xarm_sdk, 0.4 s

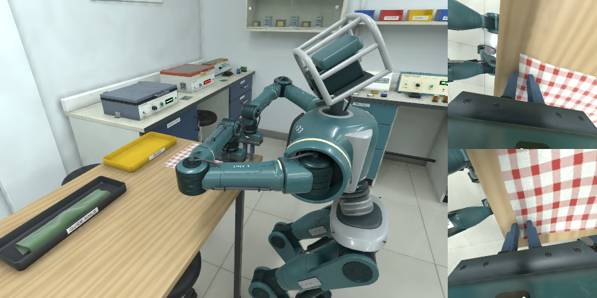R 348 -119 13, -1 0 -100, 100 -1 -1, 18. L 356 59 14, -2 -2 -100, 100 0 -2, 20. Base. Camera 11 843 578, 38 -80 -46, -90 -43 0
right.set_servo_cartesian([347.5, -118.6, 13.5, -179.4, -0.1, 89.2])
right.set_gripper_position(139)
left.set_servo_cartesian([356.4, 58.7, 13.6, -179.1, 1.0, 89.9])
left.set_gripper_position(155)
base.move(0.0, 0.0, 0.0)

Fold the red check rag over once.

right.set_servo_cartesian([356.6, -119.0, 11.7, -169.4, -0.1, 89.2])
right.set_gripper_position(58)
left.set_servo_cartesian([365.1, 58.8, 12.3, -168.9, 0.9, 90.1])
left.set_gripper_position(46)
base.move(0.0, 0.2, 0.0)
